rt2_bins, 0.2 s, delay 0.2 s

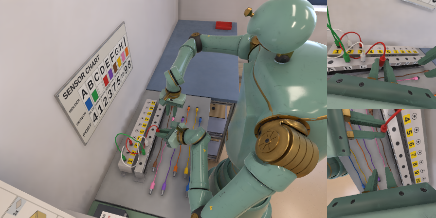R 417 -71 144, 7 6 -100, 99 -11 6, 21. L 449 31 115, 86 -28 -42, -30 -95 0, 14. Base. Camera 269 549 836, 20 -67 -72, -97 -24 -5

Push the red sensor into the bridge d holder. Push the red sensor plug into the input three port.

0 111 115 121 104 131 131 205 133 128 127 128 128 131 254 128 128 128
